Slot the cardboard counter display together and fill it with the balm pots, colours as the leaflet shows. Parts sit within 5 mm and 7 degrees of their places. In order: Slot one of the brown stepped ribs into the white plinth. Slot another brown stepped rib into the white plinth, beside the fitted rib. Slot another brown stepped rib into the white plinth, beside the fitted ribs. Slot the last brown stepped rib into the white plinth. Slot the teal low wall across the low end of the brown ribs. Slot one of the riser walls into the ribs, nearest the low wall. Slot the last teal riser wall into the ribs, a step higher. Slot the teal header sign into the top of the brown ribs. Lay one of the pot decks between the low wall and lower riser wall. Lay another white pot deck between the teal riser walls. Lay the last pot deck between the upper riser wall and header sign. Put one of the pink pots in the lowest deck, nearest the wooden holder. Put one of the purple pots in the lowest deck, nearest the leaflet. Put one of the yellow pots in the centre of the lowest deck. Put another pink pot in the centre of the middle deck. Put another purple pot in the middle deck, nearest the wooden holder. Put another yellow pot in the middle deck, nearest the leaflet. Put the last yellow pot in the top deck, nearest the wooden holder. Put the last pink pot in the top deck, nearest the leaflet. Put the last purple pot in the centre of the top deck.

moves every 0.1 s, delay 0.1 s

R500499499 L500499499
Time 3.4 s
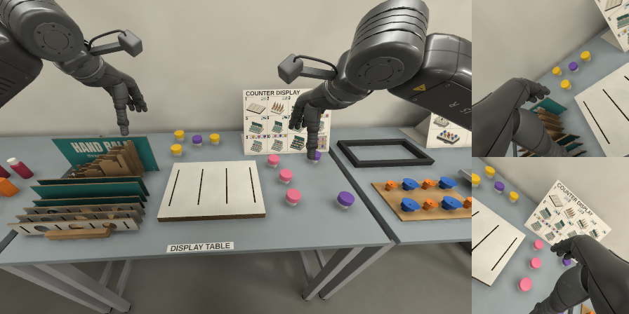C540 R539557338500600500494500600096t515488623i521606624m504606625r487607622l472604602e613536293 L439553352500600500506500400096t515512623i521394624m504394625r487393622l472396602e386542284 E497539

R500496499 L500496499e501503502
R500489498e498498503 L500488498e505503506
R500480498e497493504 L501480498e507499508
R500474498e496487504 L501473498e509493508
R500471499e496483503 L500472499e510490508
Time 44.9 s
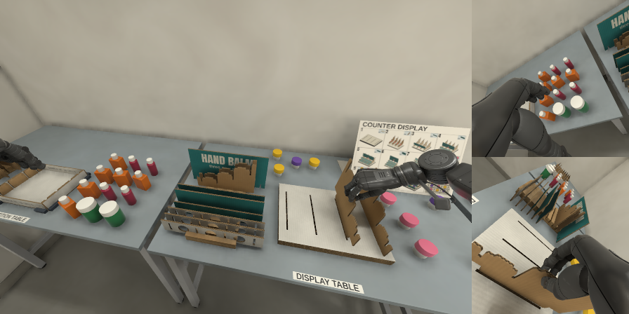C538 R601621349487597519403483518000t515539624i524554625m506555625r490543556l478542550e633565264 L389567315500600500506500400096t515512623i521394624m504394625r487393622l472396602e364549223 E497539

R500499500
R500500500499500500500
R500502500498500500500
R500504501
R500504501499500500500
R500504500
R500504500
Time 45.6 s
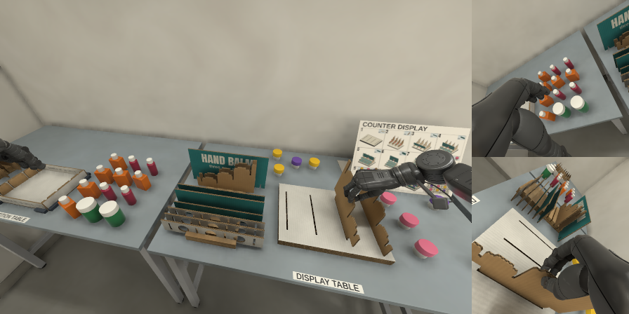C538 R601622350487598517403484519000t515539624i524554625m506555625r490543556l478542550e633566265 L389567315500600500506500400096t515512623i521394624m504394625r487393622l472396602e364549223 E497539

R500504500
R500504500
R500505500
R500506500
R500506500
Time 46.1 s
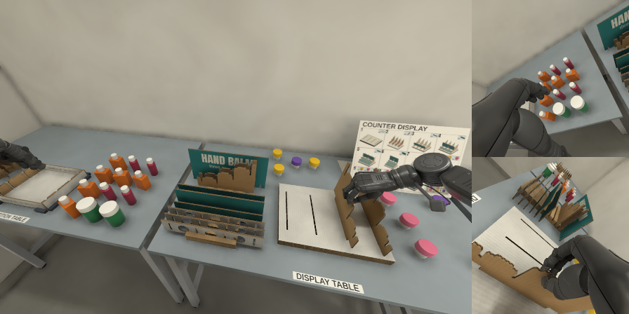C538 R601625350487598517403484519000t515539624i524554625m506555625r490543556l478542550e633567266 L389567315500600500506500400096t515512623i521394624m504394625r487393622l472396602e364549223 E497539

R500505500
R500505500
R500504500
hold
R499500500
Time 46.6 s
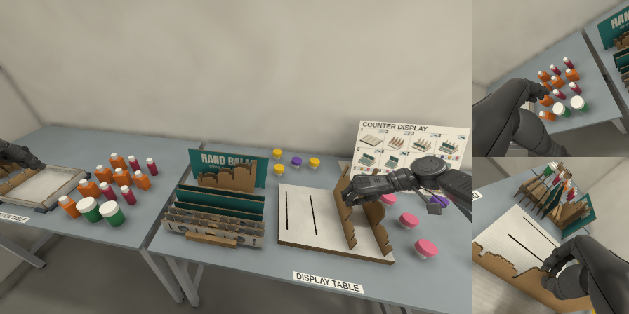C538 R601628349487598517403484519000t515539624i524554625m506555625r490543556l478542550e632568266 L389567315500600500506500400096t515512623i521394624m504394625r487393622l472396602e364549223 E497539

hold
R500500500
Rt501513496m500495498
Rt500506498i499498499m500498499
Rt500499500i500501500m500501500
hold
Rt500499500i500502500m500502500
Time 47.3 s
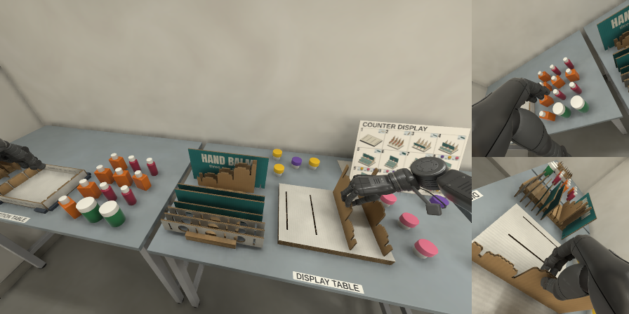C538 R601628349487598517403484519003t515538625i524555625m506556625r490543556l478542550e632568266 L389567315500600500506500400096t515512623i521394624m504394625r487393622l472396602e364549223 E497539

Rt500498500i500502500m500502500
Rt500496500i500504500m500504500
Rt500496500r500499501l500500501
Rr500498504l500498504
Ri500501500l501497504
Rr500499506l500499504
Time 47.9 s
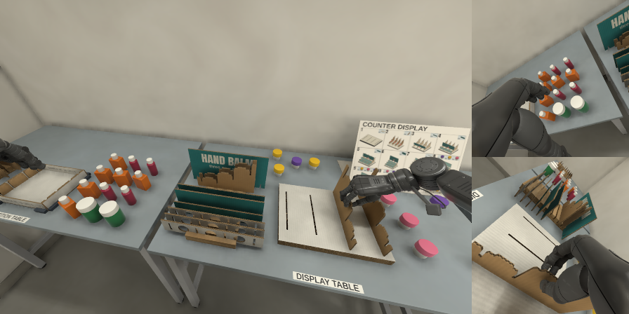C538 R601628349487598517403484519012t515533625i524560625m506560625r490542557l478541552e632568266 L389567315500600500506500400096t515512623i521394624m504394625r487393622l472396602e364549223 E497539

R500495500r500499505l501500502
R500489500r500499504l501500502
R500482500r500500502l501500502
R499478500r500500502
R495470502500504500500r500500502l500500502
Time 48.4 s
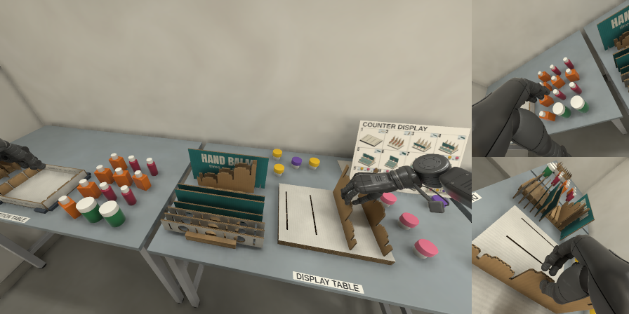C538 R601625349487598517403484519012t515533625i524560625m506560625r490540564l479540557e633567266 L389567315500600500506500400096t515512623i521394624m504394625r487393622l472396602e364549223 E497539

R489461505500509499500
R477454509500513498500
R464452513500515498500l500500501
R453456517500516499500
R447461520500517499500
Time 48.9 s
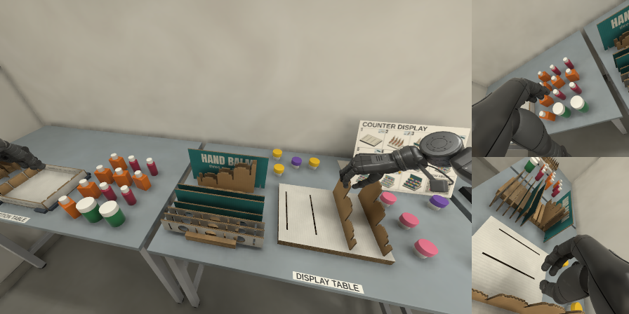C538 R592605353492598518407486534012t515533625i524560625m506560625r490540566l478539559e634562264 L389567315500600500506500400096t515512623i521394624m504394625r487393622l472396602e364549223 E497539

R443466522500518500500e489496527
R440471522500518500500e484494535
R438477522501518500500
R437482522501518500500
R437485521501519501500
